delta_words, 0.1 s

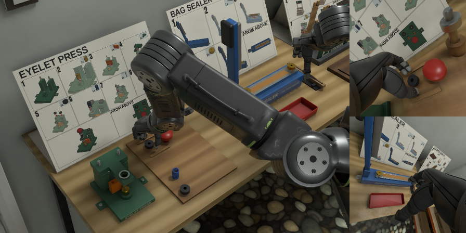R 339 660 909, 0 100 0, -5 0 100, 81, tips 13 -10 103, 18 89 104, 3 89 105, -11 90 102, -24 88 86. L -62 905 867, 0 100 -1, 74 -1 -68, 41, tips 12 -12 105, 20 -66 106, 5 -66 106, -9 -34 55, -18 -33 50. Base. Camera 939, 1 68 73, 100 -1 0

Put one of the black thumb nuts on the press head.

R right 0 L down 6 tipaway 0 close 1t500500500m500500500r500500500l500500500 B500500500
